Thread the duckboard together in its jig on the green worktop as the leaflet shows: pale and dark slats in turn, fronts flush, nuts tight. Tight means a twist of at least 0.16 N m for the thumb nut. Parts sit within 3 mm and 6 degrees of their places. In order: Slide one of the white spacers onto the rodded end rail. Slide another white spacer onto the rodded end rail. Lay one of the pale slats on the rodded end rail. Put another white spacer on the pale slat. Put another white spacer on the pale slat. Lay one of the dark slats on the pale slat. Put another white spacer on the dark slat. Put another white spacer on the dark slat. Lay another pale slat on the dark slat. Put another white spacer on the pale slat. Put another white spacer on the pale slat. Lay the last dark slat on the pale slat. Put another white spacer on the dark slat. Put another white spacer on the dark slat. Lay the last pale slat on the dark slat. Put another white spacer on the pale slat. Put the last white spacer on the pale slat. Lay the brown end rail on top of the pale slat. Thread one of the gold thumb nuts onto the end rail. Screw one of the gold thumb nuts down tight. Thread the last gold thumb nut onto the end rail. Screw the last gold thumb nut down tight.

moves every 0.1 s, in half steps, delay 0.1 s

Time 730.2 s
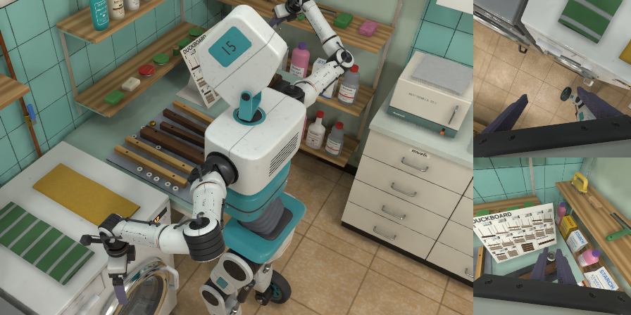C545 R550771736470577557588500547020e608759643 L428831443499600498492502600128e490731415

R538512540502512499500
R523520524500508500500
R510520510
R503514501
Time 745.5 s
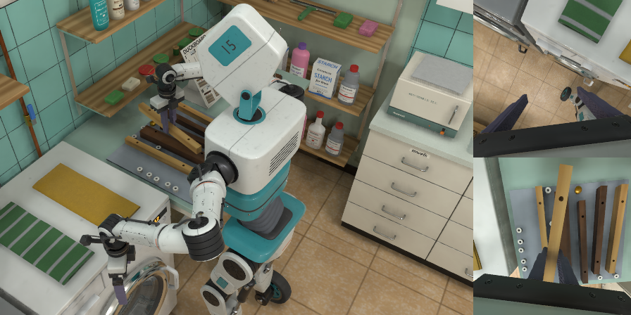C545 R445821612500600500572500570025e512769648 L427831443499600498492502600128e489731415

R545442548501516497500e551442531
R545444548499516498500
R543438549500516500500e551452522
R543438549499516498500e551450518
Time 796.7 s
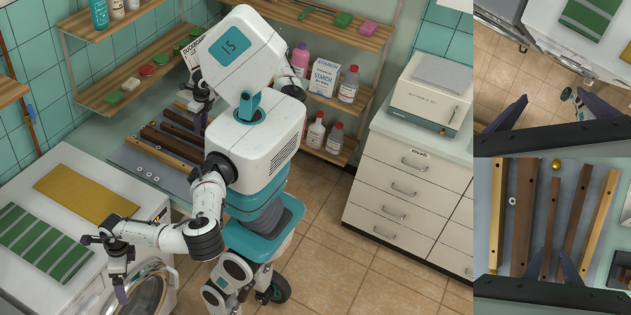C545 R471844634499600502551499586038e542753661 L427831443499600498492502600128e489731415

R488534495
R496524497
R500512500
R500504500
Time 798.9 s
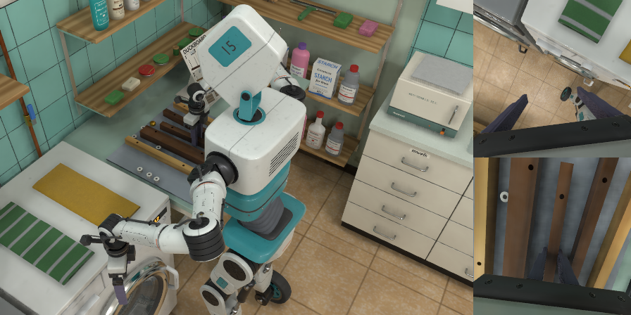C545 R469860633500600500550500587025e534761659 L428831443499600498492502600128e489731415

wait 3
R500480500
R500460500502500499500
R501436502502502499500
R505420504499506498500e517458502
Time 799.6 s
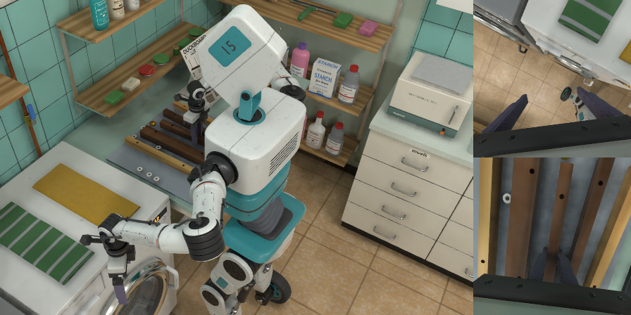C545 R469856633500600501550499587025e534759660 L427831443499600498492502600128e489731415

R510414510499512498500
R516414516500516500500
R521416521500520500500
R523416524500522500500
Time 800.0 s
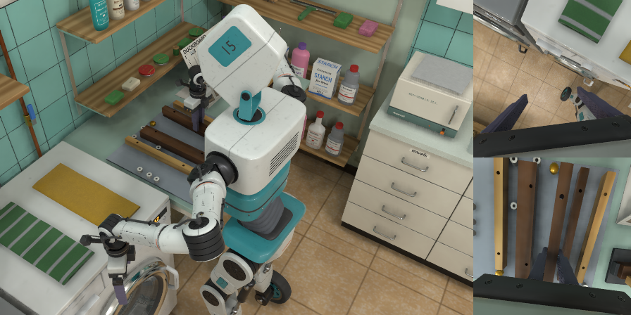C545 R471840635501600501555499583025e541751660 L427831443499600498492502600128e489731415

R523418524499524498500
R524420523501526497500
R522422522502524499500e532470496
R522424522500524500500
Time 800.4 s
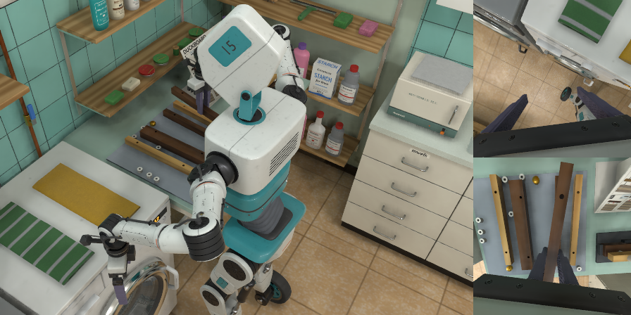C545 R476819641501600500571499570025e550745661 L428831443499600498492502600128e489731415

R524420523500524500500
R526416522500524500500
R524416523502524499500
R523420524501524497500
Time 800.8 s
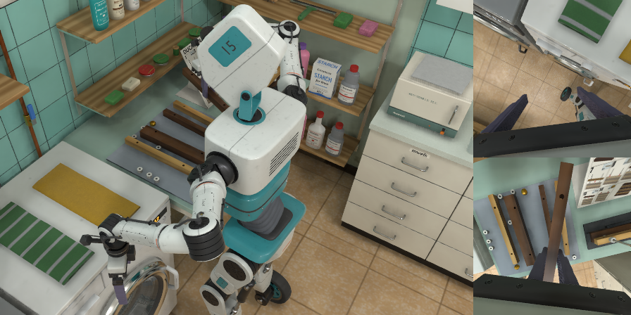C545 R481804646500600500581499558025e557740660 L428831443499600498492502600128e489731415

R522420522499524498500e516472491
R526420522500524500500
R530422525502524499500
R531430531502524499500
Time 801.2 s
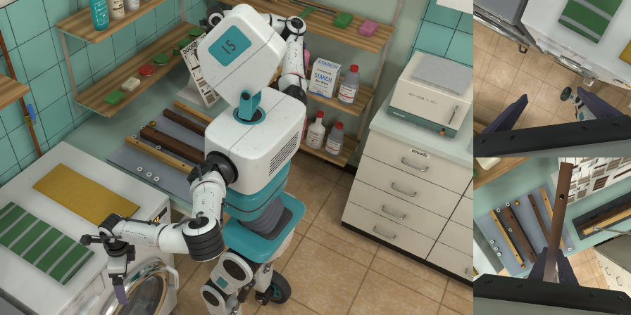C545 R487784652501600500592499540025e562734658 L427831443499600498492502600128e489731415

R538452543500526500500
R547476556500526500500
R554490564502526499500
R555494566502526499500
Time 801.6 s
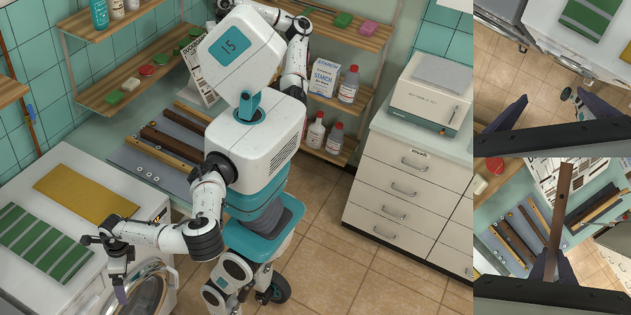C545 R496773661501600500598499521025e567734657 L427831443499600498492502600128e489731415

R553496567502526499500e535512497
R554498568502528499500
R556496567502528499500
R556494567500526500500e525504495
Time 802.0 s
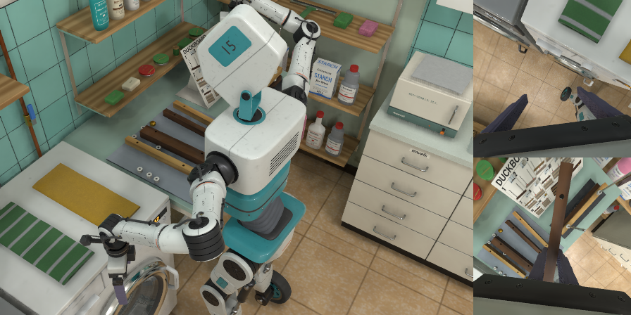C545 R508772676501600500600499500025e575738657 L428831443499600498492502600128e489731415

R556496567500526500500e523494492
R556496567502526499500
R556498567502526499500e513498495
R556500567502528499500
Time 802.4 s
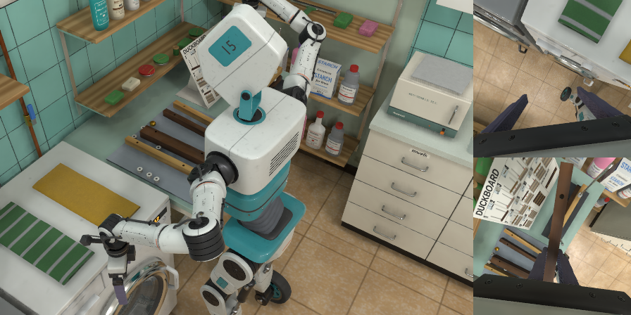C545 R521772691501600499598499480025e580739656 L428831443499600498492502600128e489731415

R554500568503528498500
R553500567503526498500
R551500563502524499500
R545502557502522499500e488488500
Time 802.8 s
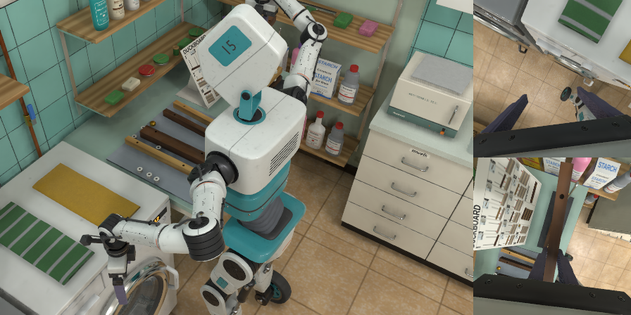C545 R534772706501600499592499460025e580738655 L428831443499600498492502600128e489731415

R532510542502516499500
R517518523502510499500
R506518510
R502512503
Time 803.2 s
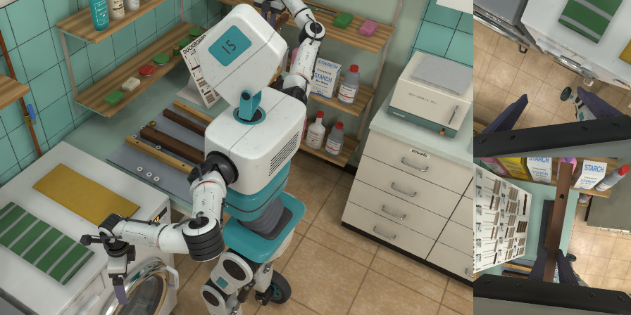C545 R542774715501600499586499448025e579738656 L428831443499600498492502600128e489731415

R500506500
hold
hold
hold
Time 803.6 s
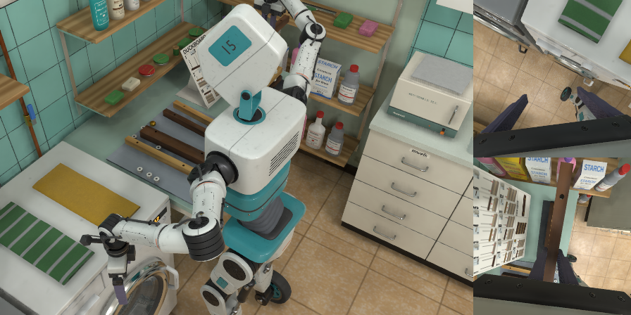C545 R542776716501600499586499448025e580739656 L428831443499600498492502600128e489731415

R500500500
R501504502
R501508502503500501500
R500506500
R498504501500500500500
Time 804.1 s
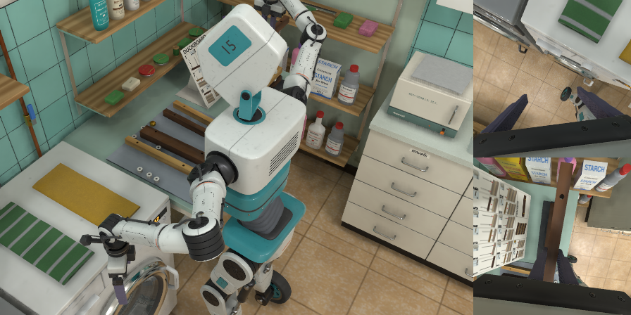C545 R542778716501600501586499448025e581740656 L428831443499600498492502600128e489731415

R498506501
R500508500
R500508500
R500508500
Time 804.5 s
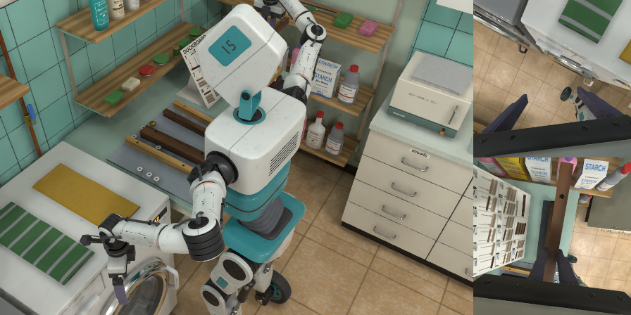C545 R542779716501600500586499448025e581740656 L428831443499600498492502600128e489731415

R500510500
R500510500
R500510500
R500510500
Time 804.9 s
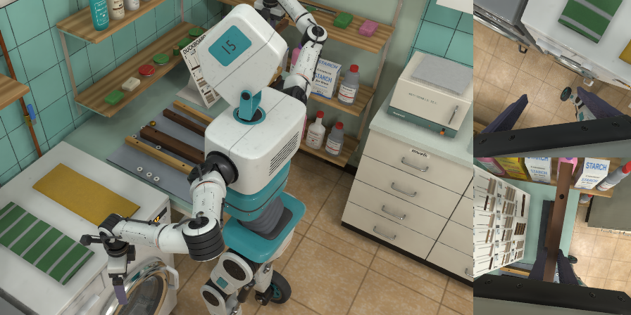C545 R542782716501600500586499448025e582742656 L428831443499600498492502600128e489731415

R500508500
R500504500
R500502500
hold
